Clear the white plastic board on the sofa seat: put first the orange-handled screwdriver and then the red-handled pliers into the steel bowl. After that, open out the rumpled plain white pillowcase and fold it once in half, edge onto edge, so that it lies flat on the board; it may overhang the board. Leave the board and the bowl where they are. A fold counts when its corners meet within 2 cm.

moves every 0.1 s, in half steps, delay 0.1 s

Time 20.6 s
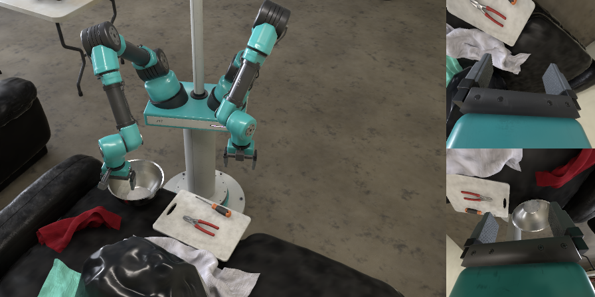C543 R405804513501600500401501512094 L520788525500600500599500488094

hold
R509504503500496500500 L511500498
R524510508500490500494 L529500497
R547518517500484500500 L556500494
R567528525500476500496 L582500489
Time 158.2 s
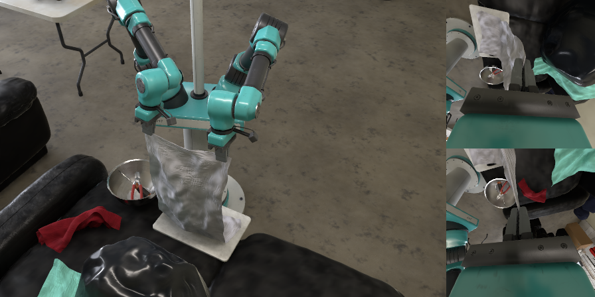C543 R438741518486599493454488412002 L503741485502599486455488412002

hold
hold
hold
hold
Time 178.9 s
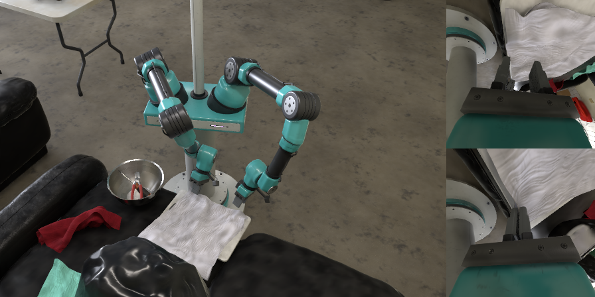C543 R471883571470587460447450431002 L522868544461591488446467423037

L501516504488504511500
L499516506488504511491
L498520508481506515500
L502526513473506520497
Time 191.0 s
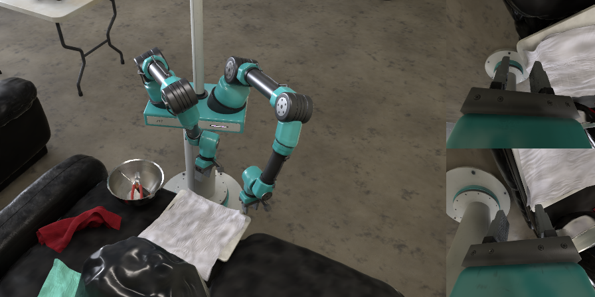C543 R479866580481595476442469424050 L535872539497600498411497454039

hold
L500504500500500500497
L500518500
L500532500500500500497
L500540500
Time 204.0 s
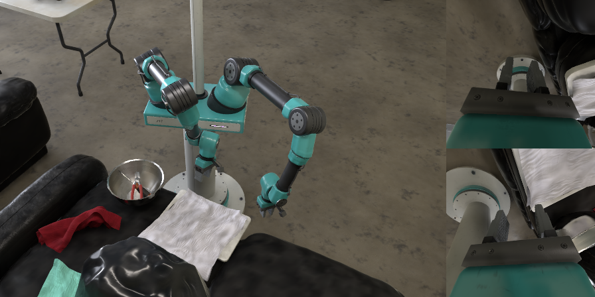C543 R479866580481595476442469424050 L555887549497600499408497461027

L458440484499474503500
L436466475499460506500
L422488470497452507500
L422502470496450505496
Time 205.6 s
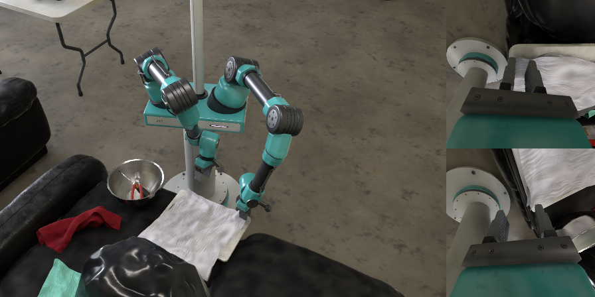C543 R479866580481595476442469424050 L530884538495600494444492418020

L500514500503488498500
L500512500502492499500
L500510500
L500506500
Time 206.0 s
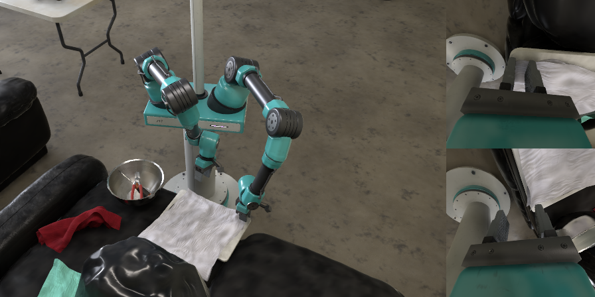C543 R479866580481595476442469424050 L530887538497600495449494414020

L500506500
hold
L500506500
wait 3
L500506500502500499500
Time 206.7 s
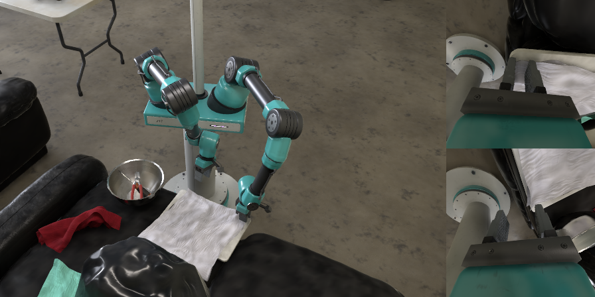C543 R479866580481595476442469424050 L530887538497600495449494414020

L499506498
L498506497
L497506495500500500496
hold
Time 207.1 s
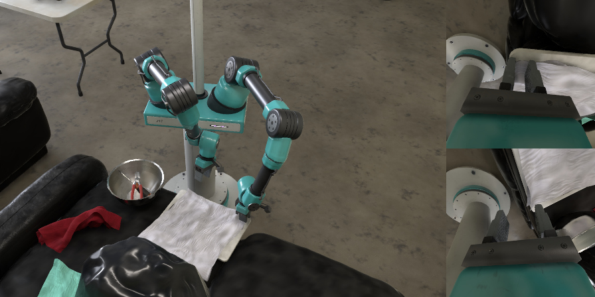C543 R479866580481595476442469424050 L530887538498600496449496414020

L498506494498500501493
L498506494
L498506494498500501496
L497506495
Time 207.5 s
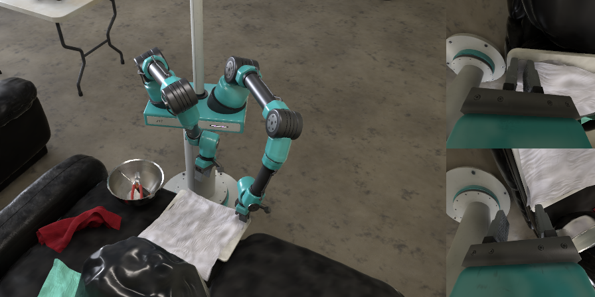C543 R479866580481595476442469424050 L529887537497600496449495414010

L497506495498500501497
hold
L499504498500500500495
hold
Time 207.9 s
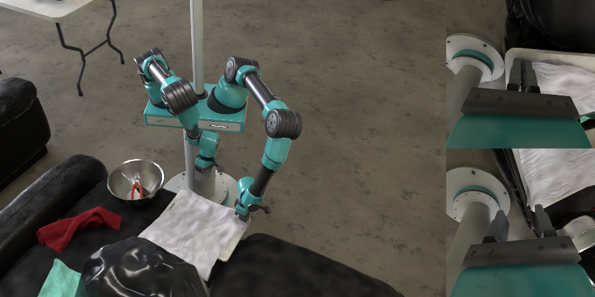C543 R479866580481595476442469424050 L529887537497600495449494414001

L499506498
hold
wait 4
L500494500
L499486498
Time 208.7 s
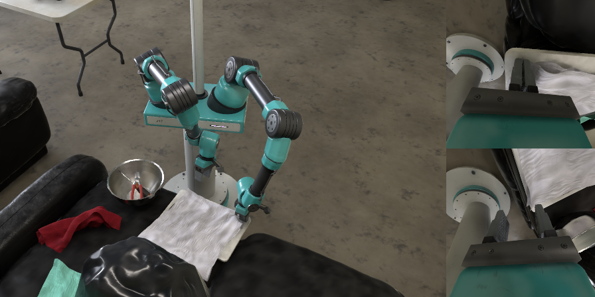C543 R479866580481595476442469424050 L529887537497600495449494414001

L491484494
L482488491
L479492490
L482496491
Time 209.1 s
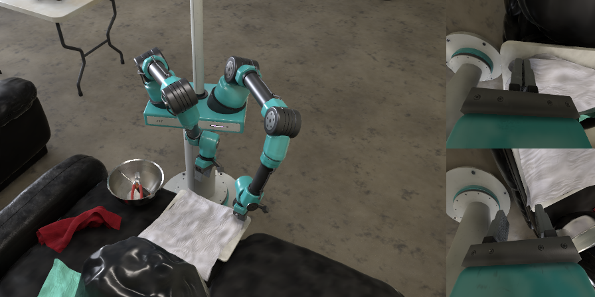C543 R479866580481595476442469424050 L526884535497600495449494414001

L488498493
hold
hold
hold
L498500494
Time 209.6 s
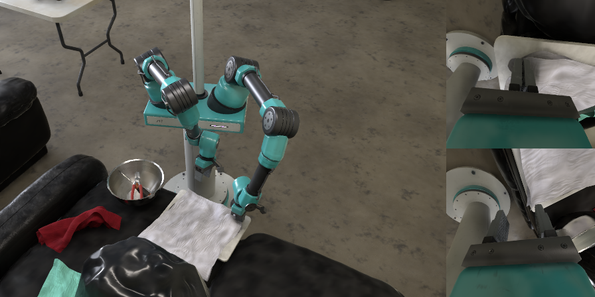C543 R479866580481595476442469424050 L524884534497600495449494414001

L497500485
L498500482
L499502484
L498506489
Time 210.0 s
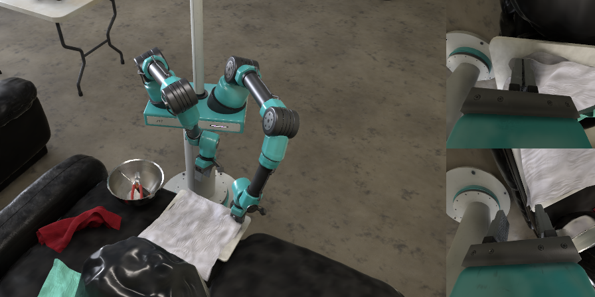C543 R479866580481595476442469424050 L524884531497600495449494414001

L498508497498500501510
L500506500
hold
hold
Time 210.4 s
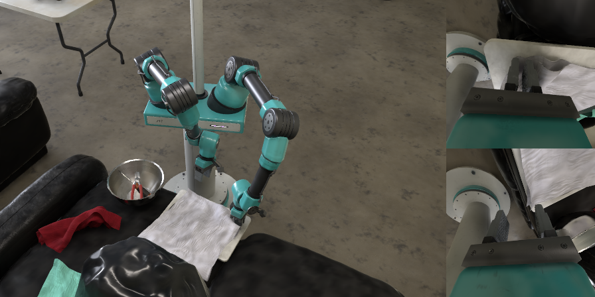C543 R479866580481595476442469424050 L524885530496600495449493414011

L500498500
L500488500
L500476500500500500509
L500466500
L500458500500500500518
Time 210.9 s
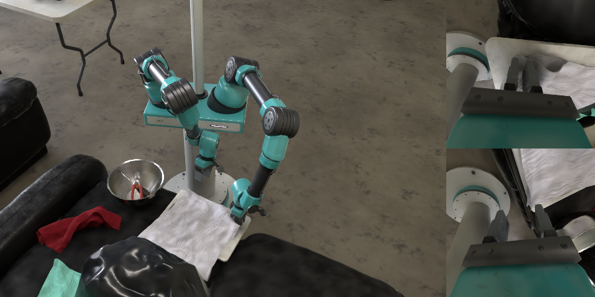C543 R479866580481595476442469424050 L524882530496600495449493414015

L500456500
L500460500
L500476500
hold
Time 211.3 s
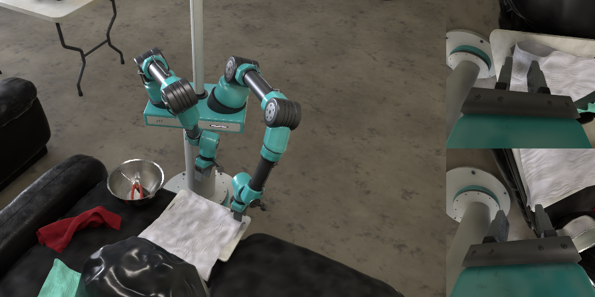C543 R479866580481595476442469424050 L524873530496600494449493414029

hold
hold
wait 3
L493494486
L482486466500500500503
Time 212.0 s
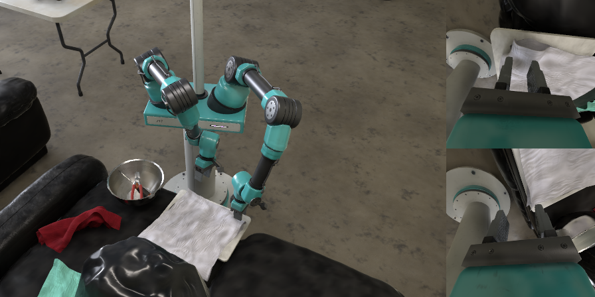C543 R479866580481595476442469424050 L524873530496600495449494414029

L470484443500500500503
L457486425500498500504
L448492414
L445496409498498501500
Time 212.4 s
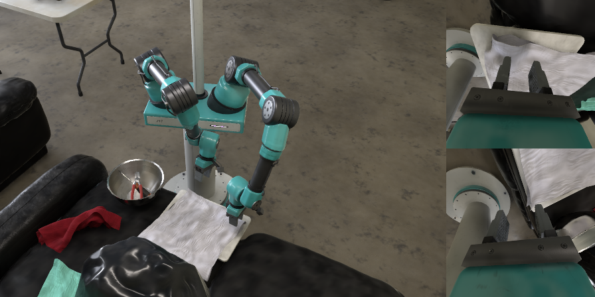C543 R479866580481595476442469424050 L516870517497600495449494414034

L445496407497496502500
L445498409496496501505
L443498406
L444498408498498501503
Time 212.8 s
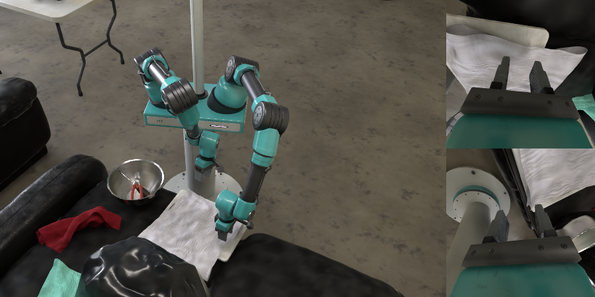C543 R479866580481595476442469424050 L504869497497600493451493413039

L445498409498496501500
L446502411498496501500
L454516423
L462534436497498499500
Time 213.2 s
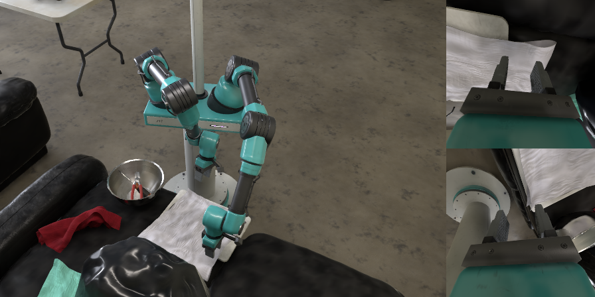C543 R479866580481595476442469424050 L494869480496600493453492412042

L473540456
L482536473
L495522489498500501500
hold
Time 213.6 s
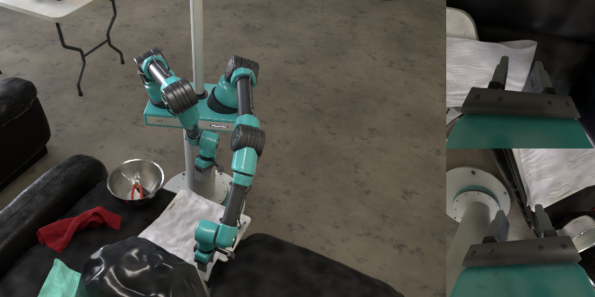C543 R479866580481595476442469424050 L487877469496600493454492412042

hold
hold
L502510499
L502522499
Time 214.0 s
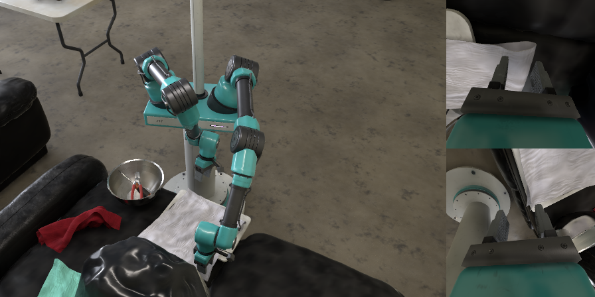C543 R479866580481595476442469424050 L488877469496600492454491412042

L504530499
L506530501
L506528501
L504524499
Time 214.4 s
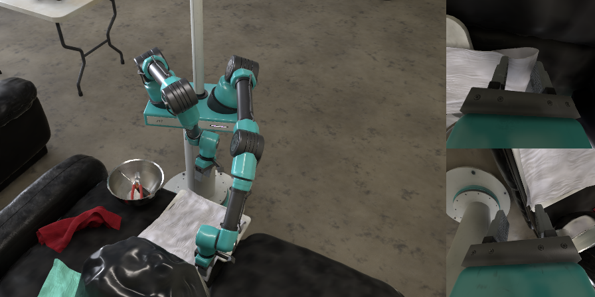C543 R479866580481595476442469424050 L488883469496600492454491412042

L504514502
L503504505500500500490
L504500507
L504500507500500500490
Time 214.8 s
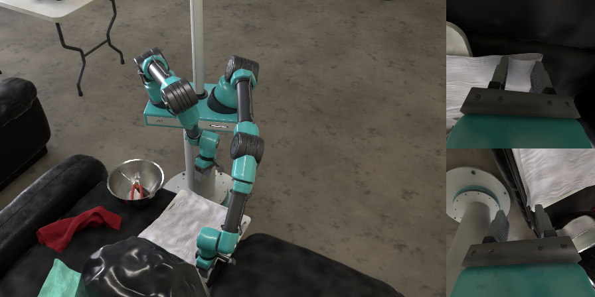C543 R479866580481595476442469424050 L489886469496600492454491412036

L503500505500500500490
L503500505500500500490
L503500505500500500490
L501500504500500500490
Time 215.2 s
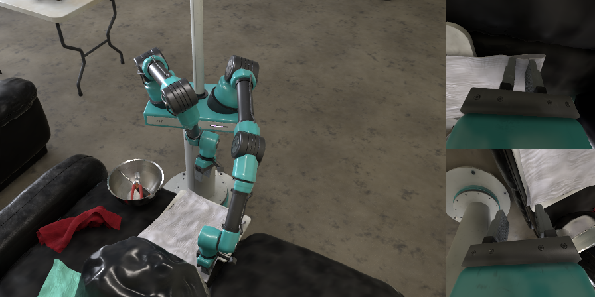C543 R479866580481595476442469424050 L490886471496600492454491412016

L499500503
hold
hold
L500500500500500500489
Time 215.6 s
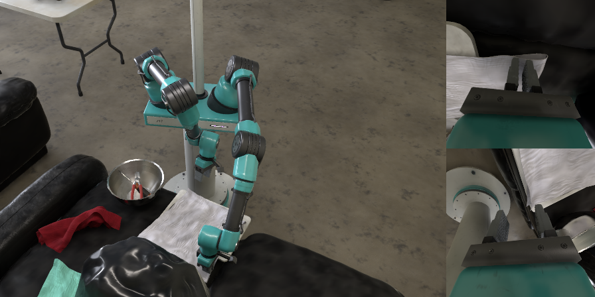C543 R479866580481595476442469424050 L490886471496600492454491412010

hold
hold
hold
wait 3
L498498494
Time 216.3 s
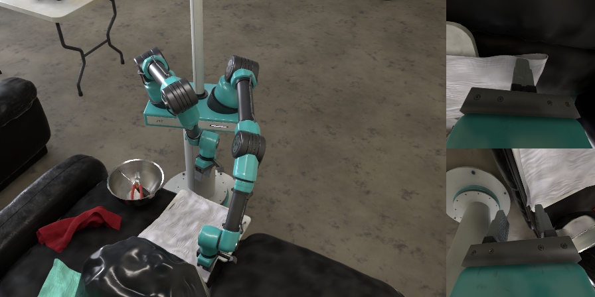C543 R479866580481595476442469424050 L490886471496600492454491412000

L495496489
L491496487
L491498487
L493498486
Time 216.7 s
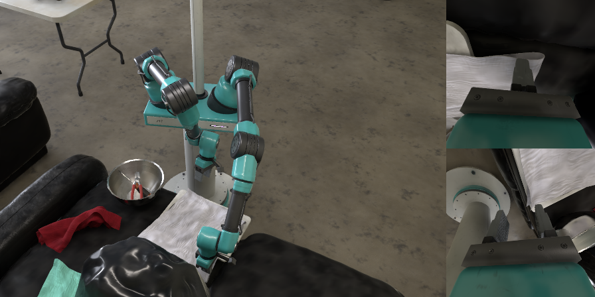C543 R479866580481595476442469424050 L489885468496600492454491412000

L494500487
hold
hold
hold
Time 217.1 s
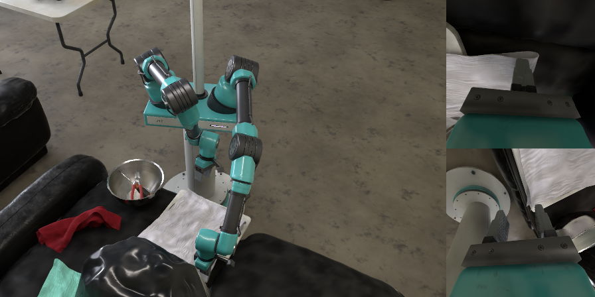C543 R479866580481595476442469424050 L488885467496600492454491412000

L501502502502500503500
L503510505504500509500
L503516505505500511500
L501516502
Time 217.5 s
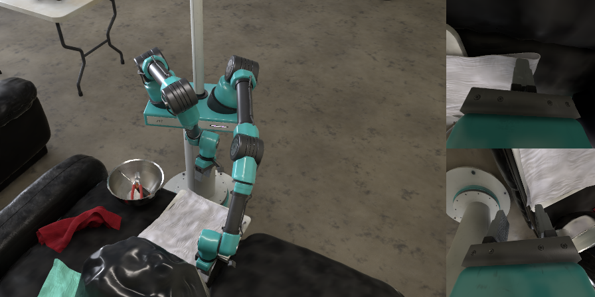C543 R479866580481595476442469424050 L488887468491599495454491411000

L500510500501500502500
L500506500
L500504500
hold
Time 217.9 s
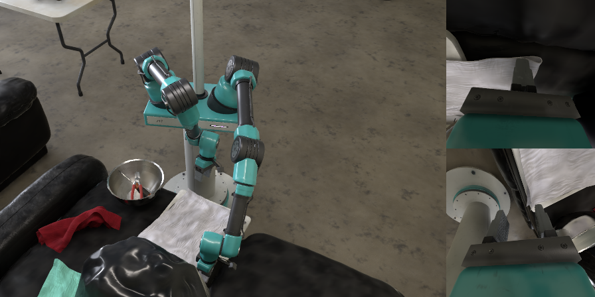C543 R479866580481595476442469424050 L488889468490599495454491411000

L500502500
L500502500
L500504500
hold
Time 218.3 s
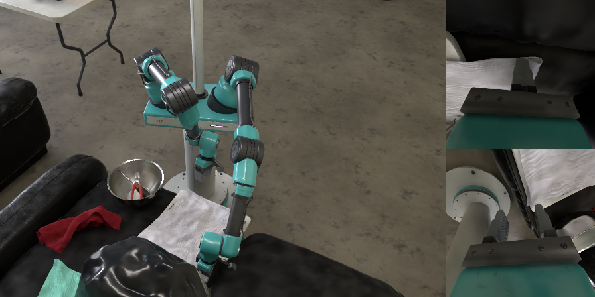C543 R479866580481595476442469424050 L488889468490599495454491411000

L500502500
hold
L499502498
L497502495
L494502492
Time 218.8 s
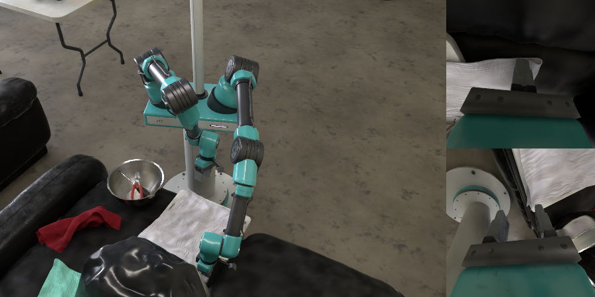C543 R479866580481595476442469424050 L488890467490599495454491411000

L493502490
L493502490
L494502492
L495502489
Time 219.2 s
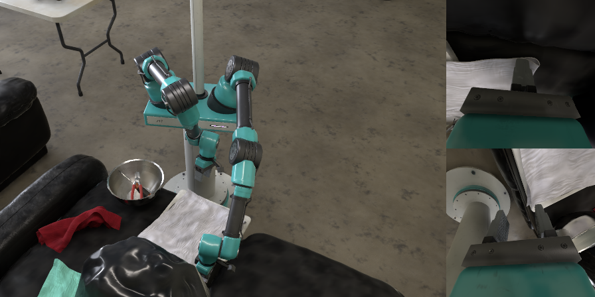C543 R479866580481595476442469424050 L487890465490599495454491411000

L495502489
hold
hold
L499502498
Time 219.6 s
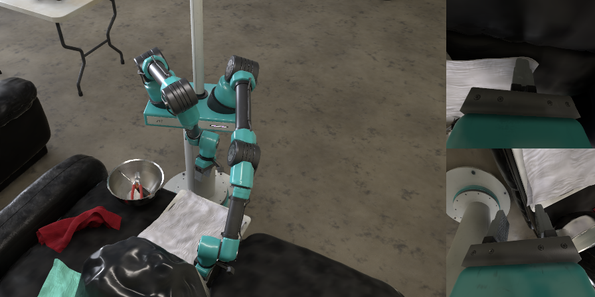C543 R479866580481595476442469424050 L486890464490599495454491411000

hold
hold
hold
hold
L498486501
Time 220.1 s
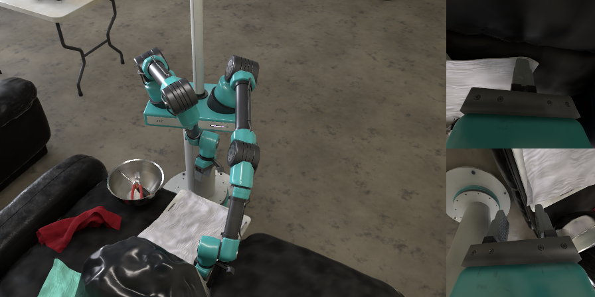C543 R479866580481595476442469424050 L486890463490599495454491411000

L498466501
L500444500
L504434507500500500510
L515434523500502500507
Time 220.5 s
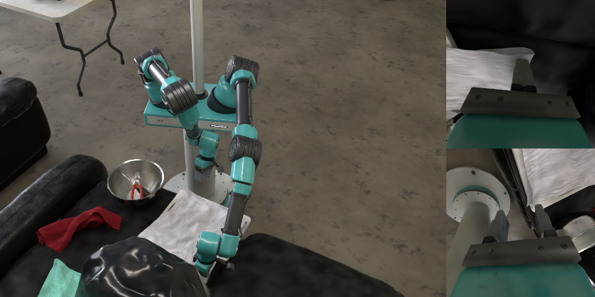C543 R479866580481595476442469424050 L486880464490599495454491411000

L528444546501502497509
L539466566501502497500
L546482577501502497506
L551490584501502497500
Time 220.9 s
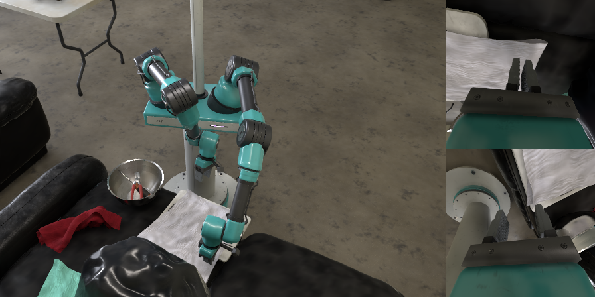C543 R479866580481595476442469424050 L494871477492599494453491412014

L551490588501504497505
L551492588502504496500
L551492588502504496506
L551492588
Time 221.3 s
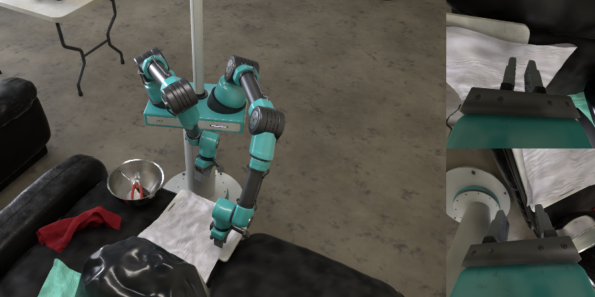C543 R479866580481595476442469424050 L505869497494600495450492414025

L553492587499502496504
L551494588501502494500
L549500588502502496500
L549506585502502499500
